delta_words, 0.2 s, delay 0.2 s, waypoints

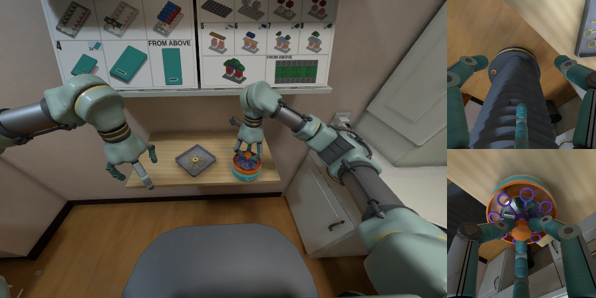R 98 432 410, 1 100 -1, 96 -1 26, 23, tips 0 -19 145, 17 9 145, -17 10 146. L -250 373 275, 0 100 0, 31 0 95, 99, tips 0 58 147, 50 -29 147, -50 -29 147. Base. Head -3 44. Camera 534, 0 70 72, 100 0 0

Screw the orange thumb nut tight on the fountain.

R down 6 cw 1 close 15t500521488i471484479m529484479 L right 0 tipaway 0 open 1t500500500i500500500m501500500 B500500500
